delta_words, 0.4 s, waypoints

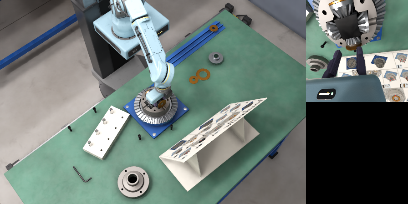R -7 1311 762, 0 100 0, 76 0 66, 39. Base. Camera 1453, -3 87 49, 100 4 0

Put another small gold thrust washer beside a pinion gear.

R left 5 up 3 near 11 close 39
